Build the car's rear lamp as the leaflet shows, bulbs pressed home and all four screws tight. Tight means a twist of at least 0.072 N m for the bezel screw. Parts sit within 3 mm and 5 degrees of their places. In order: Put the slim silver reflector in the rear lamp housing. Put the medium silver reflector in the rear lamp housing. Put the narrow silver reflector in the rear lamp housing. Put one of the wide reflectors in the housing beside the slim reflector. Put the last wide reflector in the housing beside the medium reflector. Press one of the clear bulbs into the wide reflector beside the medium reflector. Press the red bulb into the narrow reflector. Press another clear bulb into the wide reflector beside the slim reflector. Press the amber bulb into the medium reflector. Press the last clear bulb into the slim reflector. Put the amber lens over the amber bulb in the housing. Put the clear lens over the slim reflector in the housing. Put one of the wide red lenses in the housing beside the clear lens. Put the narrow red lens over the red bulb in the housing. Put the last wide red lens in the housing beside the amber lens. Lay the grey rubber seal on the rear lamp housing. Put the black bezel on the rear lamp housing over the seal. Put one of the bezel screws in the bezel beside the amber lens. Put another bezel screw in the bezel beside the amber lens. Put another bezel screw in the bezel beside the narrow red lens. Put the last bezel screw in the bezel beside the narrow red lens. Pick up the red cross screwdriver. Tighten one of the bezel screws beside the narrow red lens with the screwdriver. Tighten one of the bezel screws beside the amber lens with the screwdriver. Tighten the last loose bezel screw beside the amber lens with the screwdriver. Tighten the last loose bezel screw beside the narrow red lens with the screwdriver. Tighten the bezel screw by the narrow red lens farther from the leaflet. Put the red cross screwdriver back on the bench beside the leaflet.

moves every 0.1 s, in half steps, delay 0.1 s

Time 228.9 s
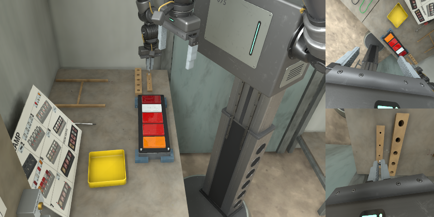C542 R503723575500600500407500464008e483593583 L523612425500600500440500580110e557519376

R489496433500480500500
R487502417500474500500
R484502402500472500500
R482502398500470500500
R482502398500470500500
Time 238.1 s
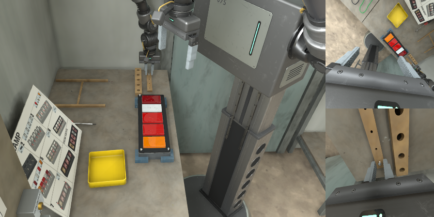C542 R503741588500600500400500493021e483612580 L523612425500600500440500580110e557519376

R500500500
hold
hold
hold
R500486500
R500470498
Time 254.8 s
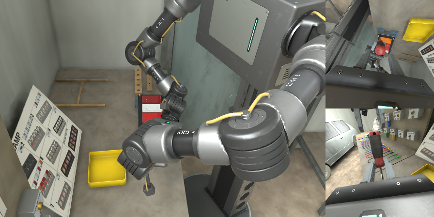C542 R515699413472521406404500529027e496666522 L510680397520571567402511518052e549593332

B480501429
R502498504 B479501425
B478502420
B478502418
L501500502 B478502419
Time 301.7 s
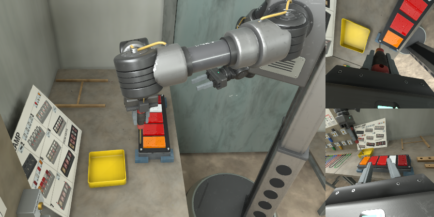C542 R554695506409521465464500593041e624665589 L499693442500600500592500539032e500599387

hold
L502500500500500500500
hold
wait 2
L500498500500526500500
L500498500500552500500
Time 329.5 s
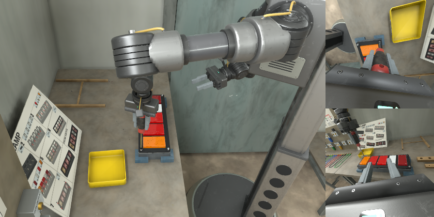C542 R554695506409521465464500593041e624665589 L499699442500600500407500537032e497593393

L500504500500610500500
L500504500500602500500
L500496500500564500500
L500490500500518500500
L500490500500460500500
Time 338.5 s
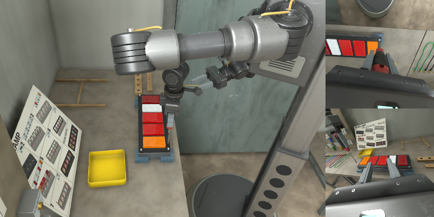C542 R554695506409521465464500593041e624665589 L526693444499600500499500400032e496595400

L500498502500392500500
L500500502500394500500
L500500500502392500500e502496500
L500498500502392500500
L500498500500394500500
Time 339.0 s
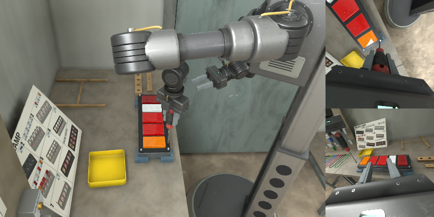C542 R554695506409521465464500593041e624665589 L526693444500600500584500445032e496595400

L502500500500400500500
L502500500500438500500
L500498500500478500500
L500498500500496500500
hold
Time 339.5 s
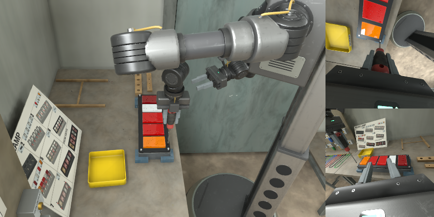C542 R554695506409521465464500593041e624665589 L526693444500600500600500509032e496595400

hold
L500500500
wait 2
L500500500500528500500
L500500500500558500500e500498500
L500500498500568500500
L500500498500564500500
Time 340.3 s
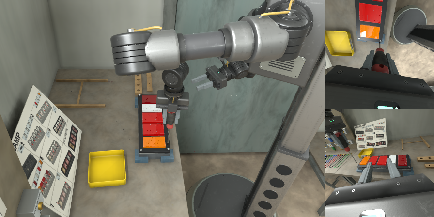C542 R554695506409521465464500593041e624665588 L526693444500600500598500482032e496595400

L502502500500544500500
L502504500500524500500
L502508500500514500500
L504510500500516500500
L504512500500518500500
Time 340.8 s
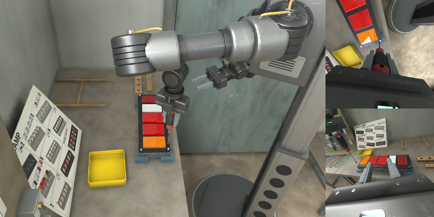C542 R554695506409521465464500593041e624665588 L526694444500600500589500454032e496596399

L502510500500518500500e500504506
L502508500500514500500
L502506500500510500500
L502508500500506500500
L500508500
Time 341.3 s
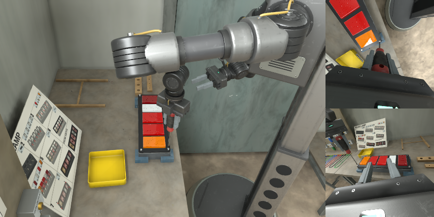C542 R554695506409521465464500593041e624665588 L527697444500600500582500442032e496598400

L500508500
L500508500
hold
hold
hold
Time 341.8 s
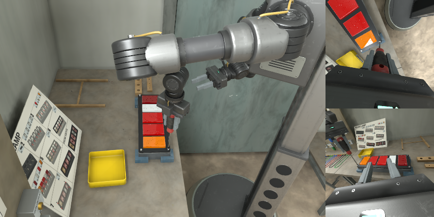C542 R554695506409520465464500593041e624665589 L527698444500600500581500441032e496599400

L500506498500542500500
L502506498500586500500
L502506498500604500500e500502502
L500506500500604500500
L500506500498604500500
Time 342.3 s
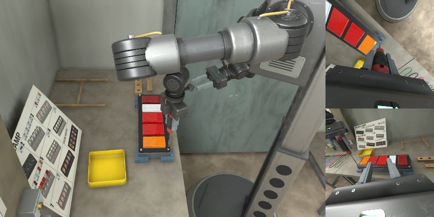C542 R554695506409520465464500593041e624665588 L527698444499600500535500406032e496599400

L500506500498604500500e498502506
L500506498500604500500
L500506498500604500500
L500506498500604500500e500500502
L500506498500604500500
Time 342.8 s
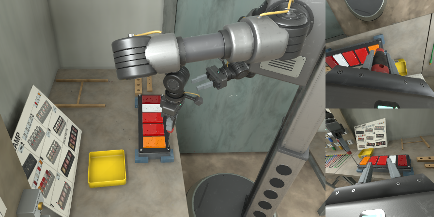C542 R554695506409520465464500593041e624665588 L527698444499600500451500413032e496599400

L500506498498604500500
L500506498498604500500
L500506498498604500500e496498502
L500506498498604500500
L500506498498604500500
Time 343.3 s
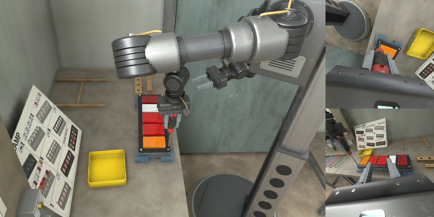C542 R554695506409520465464500593041e624665588 L527698444499600500401499489032e496598401

L498504498498604498500
L498504500498604498500e498498504
L500504498500606500500
L500504498500604500500
L500504500500602500500e500498506
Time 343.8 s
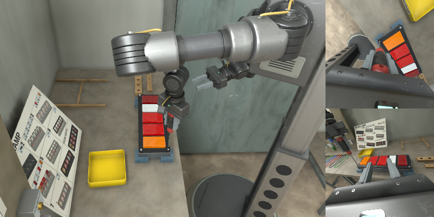C542 R554695506409520465464500593041e624665589 L527698444500600500435500576032e496598401

L500504500498604500500
L500502500498598500500
L500496500500562500500
L500488500500516500500
L500488500500460500500
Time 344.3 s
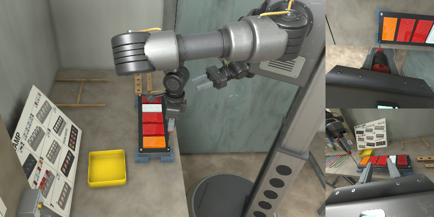C542 R554695506409521465464500593041e624665589 L527698444499600500512500599032e496597402

L500494500500416500500e500496500
L500500500500396500500
L500500500500394500500e500498504
L500500500500394500500
L500500500502392500500
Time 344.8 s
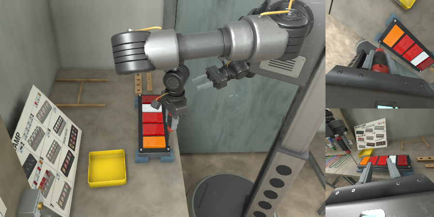C542 R554695506409520465464500593041e624665588 L527697444500600500445500584032e496596402

L500500500502392500500e502498498
L502498500500392500500
L500498500500392500500
L500500500500394500500
L500500500500392500500
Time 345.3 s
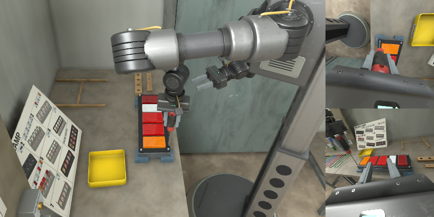C542 R554695506409521465464500593041e624665588 L527697444500600500400500500032e496596402

L500500500500390500500e500500502
L500500500500394500500
L500500500500392502500
L502500500500392500500e500500502
L502500500500392500500
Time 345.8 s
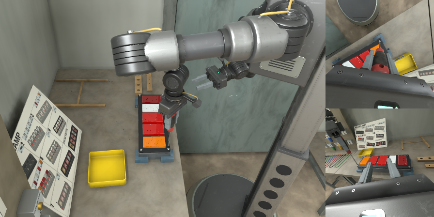C542 R554695506409521465464500593041e624665588 L527697444500600500446500416032e496597401

L500498500500392500500
L502498500500392500500e500500502
L500500500500392500500
L500500500500392500500e500500500
L500500500500394500500
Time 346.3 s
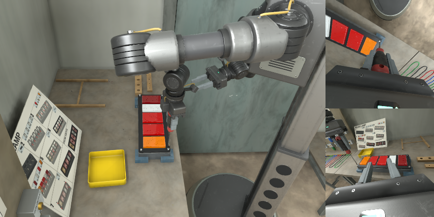C542 R554695506409521465464500593041e624665588 L527697444500600500543500410032e496597401

L500498500500394500500e500498502
L500498500500394500500
L500498500500400500500
L500502500500438500500
L500504500500476500500
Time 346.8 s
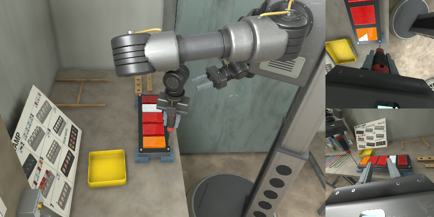C542 R554695506409521465464500593041e624665589 L527697444500600500599500484032e496597401

L500508500
L500512500e500504504
hold
L500504498
L500504498500500500500
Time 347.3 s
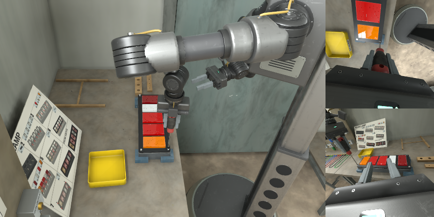C542 R554695506409520465464500593041e624664588 L527698444500600500600500495032e496598401

hold
L500504498500506500500
L500504500500544500500
L500504500500584500500
L500506500500604500500e500500506
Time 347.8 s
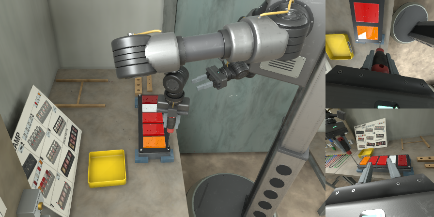C542 R554695506409520465464500593041e624665588 L527698444500600500598500482032e496598401

L500506500500610500500
L500504500500612500500
L500504500500608500500
L500504500500608500500
L500504500500608500500e500500506
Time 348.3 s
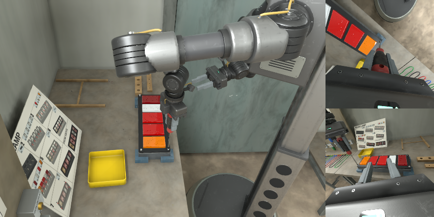C542 R554695506409520465464500593041e624665588 L527698444500600500539500408032e496598401

L500504500500610500500
L500504500500610500500
L500504498500610500500e500500500
L500504498500610500500
L500504500500610500500
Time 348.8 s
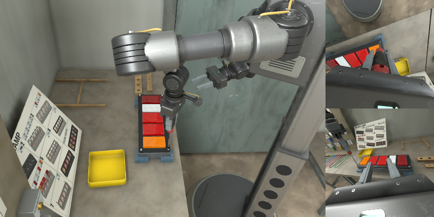C542 R554695506409520465464500593041e624665588 L527698444500600500445500417032e496597402

L500504500500608500500
L500504500500610500500e503516490
L500504500500610500500
L500504498500610500500
L500504498500610500500
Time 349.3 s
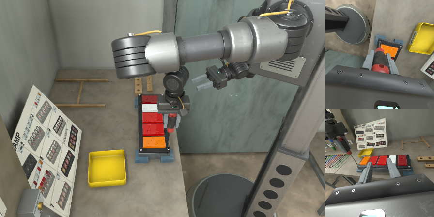C542 R554695506409520465464500593041e624665589 L527698444500600500400500502032e496599401

L500504498500610500500
L498504500500610500500e500498502
L498506500500610500500
L500506500500608500500
L500506500500610500500
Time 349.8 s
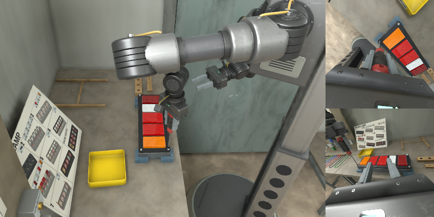C542 R554695506409520465464500593041e624665589 L527698444500600500447500585032e496599401

L500504500500604500500e500498508
L500498500500564500500
L498492500500518500500
L498490500500462500500
L500494500500416500500
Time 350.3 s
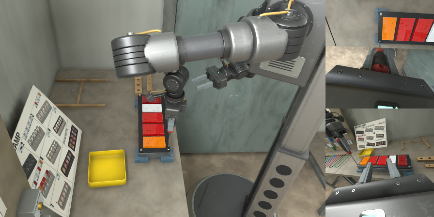C542 R554695506409521465464500593041e624665588 L527698444500600500511500599032e496598401

L502498502500396500500
L500498502500394500500e500502500
L500498500500394500500e500498502
L500500500500392500500
L502500500500392500500
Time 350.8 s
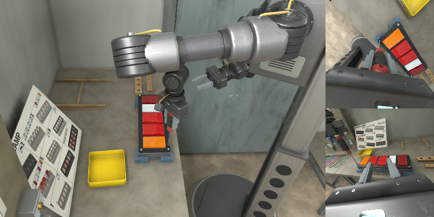C542 R554695506409521465464500593041e624665588 L527697444500600500430500571032e496598401

L500500498500394500500e500498498
L500498498500392502500
L500498500500392502500
L500500500500394500500e500500498
L500500500500394500500
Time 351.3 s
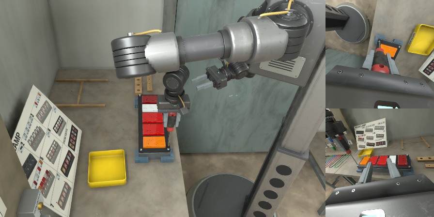C542 R554695506409521465464500593041e624665589 L527697444499600500402499479032e496598401

L500500500500394500500
L502500498500392500500e500500498
L502500498500392500500
L502498500500394502500
L502500500500392502500e498500502
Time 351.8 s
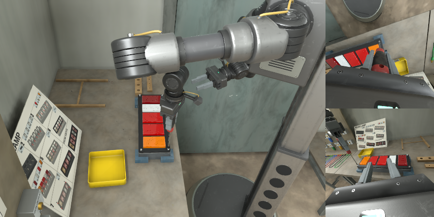C542 R554695506409521465464500593041e624665588 L527697444500600500464500407032e496598400

L500500502500394500500
L500500502500392500500
L500500500500392500500e500502498
L500498500502392500500
L500498500500394500500e498496498
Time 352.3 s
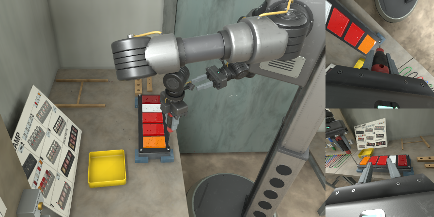C542 R554695506409521465464500593041e624665588 L527697444500600500560500420032e496599400

L502500500500394500500
L500500500500398500500
L500500500500436500500
L500502500
L500508500
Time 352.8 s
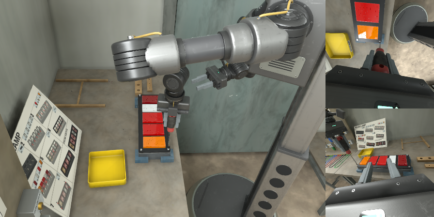C542 R554695506409521465464500593041e624665589 L527697444500600500600500494032e496599399

L500512498
L502510498500500500500
L502506498
hold
hold
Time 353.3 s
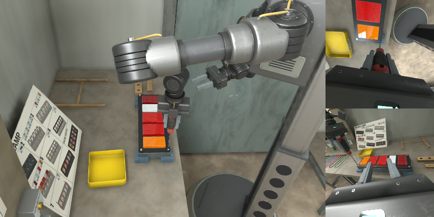C542 R554695506409520465464500593041e624665589 L527699444499600500600501495032e497601399

L500506498500544500500e500498506
L502506498500588500500
L500506500498606500500
L500506500498610498500
L500506498498610498500e500500506
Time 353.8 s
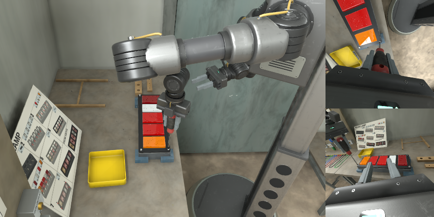C542 R554695506409520465464500593041e624665588 L527699444499600500585501447032e496600400

L502506498500608500500
L502506498500610500500
L500506498498610500500e498500506
L500504498498608498500
L500504498498610498500
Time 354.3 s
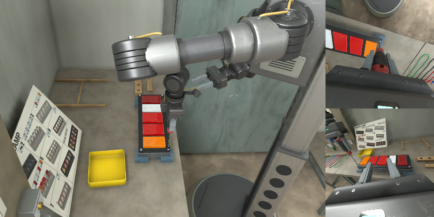C542 R554695506409520465464500593041e624665588 L527699444499600500501500400032e496599400

L500504498498610500500
L500504498500608500500e500498504
L500504498500610500500
L500504500498608500500
L500504500498610500500
